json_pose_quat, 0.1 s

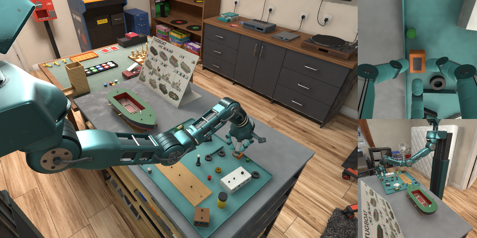R 684 -112 880, 0 0 -100, -88 47 0, 30, tips 0 -24 153, 20 12 152, -20 12 152. Base. Camera 64 -465 1586, 50 60 -63, 76 -65 0
{"arm": {"position": [0.684, -0.112, 0.880], "rotation": [0.000, -0.514, 0.858, 0.001], "gripper": 0.030, "thumb": [0.000, -0.024, 0.153], "index": [0.020, 0.012, 0.152], "middle": [-0.020, 0.012, 0.152]}, "base": [0.000, 0.000, 0.000]}

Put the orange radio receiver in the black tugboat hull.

{"arm": {"position": [0.684, -0.112, 0.876], "gripper": 0.031, "thumb": [0.000, -0.024, 0.152], "middle": [-0.021, 0.012, 0.152]}}
